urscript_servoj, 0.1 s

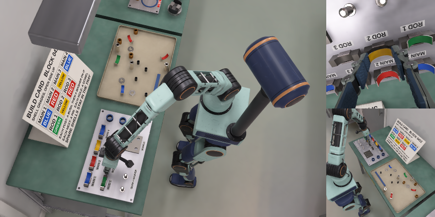R joints -43 42 3 96 -13 37 55, 437 375 75, 14 0 -99, -1 100 0, 45. Torso joints 430. Base. Camera 256 789 1641, 0 -43 -90, -97 -21 10
servoj([-0.7589, 0.7306, 0.0490, 1.6830, -0.2219, 0.6379, 0.9567])
rq_move(171)
set_torso([0.430])
set_base([0.000, 0.000, 0.0000])

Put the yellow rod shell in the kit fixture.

servoj([-0.7569, 0.7376, 0.0483, 1.6877, -0.2243, 0.6255, 0.9540])
rq_move(188)
